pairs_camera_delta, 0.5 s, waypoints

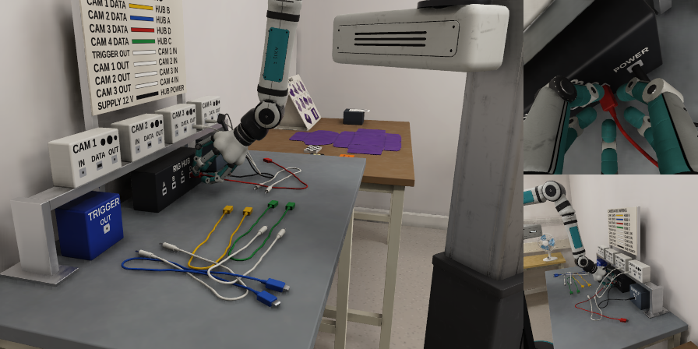R -159 -8 1229, -71 58 39, 64 76 3, 33, tips 0 -26 146, 24 -8 146, 15 19 145, -16 18 144, -24 -8 146. Base. Camera 401, 0 -96 -29

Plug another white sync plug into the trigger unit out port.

position x=+12 y=-24 z=-13 rotation rx=-0.5 ry=-0.7 rz=-1.4 grip=+6 thumb thumb_x=+0 thumb_y=-2 thumb_z=+0 index index_x=+3 index_y=-1 index_z=+0 middle middle_x=+1 middle_y=+3 middle_z=+2 ring ring_x=-1 ring_y=+4 ring_z=+2 little little_x=-3 little_y=-1 little_z=+0 | base forward=+0 left=+0 turn_left=+0.0
